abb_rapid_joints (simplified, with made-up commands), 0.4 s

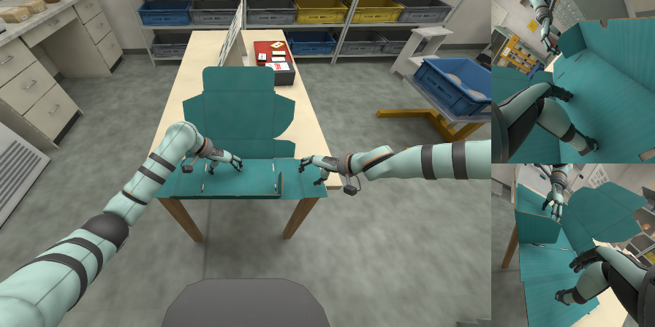R joints 87 75 -113 110 33 -3 66, 478 -208 820, 1 21 -98, 74 66 15, 47, tips 13 10 105, 18 69 106, 4 69 105. L joints 44 21 -23 83 90 -95 -20, 519 69 793, 1 -2 -100, -15 99 -3, 81, tips 14 8 102, 18 -89 104, 3 -91 105. Torso joints 219. Base. Head 0 45. Camera 151 -2 1333, 59 0 -81, 0 -100 0
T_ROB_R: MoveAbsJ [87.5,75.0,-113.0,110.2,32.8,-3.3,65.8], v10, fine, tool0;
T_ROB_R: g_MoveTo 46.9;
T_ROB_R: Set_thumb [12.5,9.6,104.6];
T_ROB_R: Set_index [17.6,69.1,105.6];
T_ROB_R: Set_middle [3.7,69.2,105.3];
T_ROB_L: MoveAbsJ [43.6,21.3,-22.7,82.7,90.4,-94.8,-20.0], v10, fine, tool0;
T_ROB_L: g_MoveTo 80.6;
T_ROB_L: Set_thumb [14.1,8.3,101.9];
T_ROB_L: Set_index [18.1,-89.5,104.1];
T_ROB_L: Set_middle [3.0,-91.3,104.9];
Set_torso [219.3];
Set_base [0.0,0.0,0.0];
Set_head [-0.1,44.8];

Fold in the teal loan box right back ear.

T_ROB_R: MoveAbsJ [92.3,72.4,-121.5,96.0,35.3,17.7,71.7], v150, fine, tool0;
T_ROB_R: g_MoveTo 63.5;
T_ROB_R: Set_thumb [12.5,-0.8,104.7];
T_ROB_R: Set_index [17.6,78.6,105.6];
T_ROB_R: Set_middle [3.7,78.6,105.3];
T_ROB_L: MoveAbsJ [43.7,21.1,-23.1,81.5,90.1,-95.1,-20.5], v20, fine, tool0;
T_ROB_L: g_MoveTo 70.8;
T_ROB_L: Set_thumb [11.5,5.9,102.1];
T_ROB_L: Set_index [18.0,-88.5,104.1];
T_ROB_L: Set_middle [5.0,-78.3,106.8];
Set_base [0.0,-0.2,0.0];
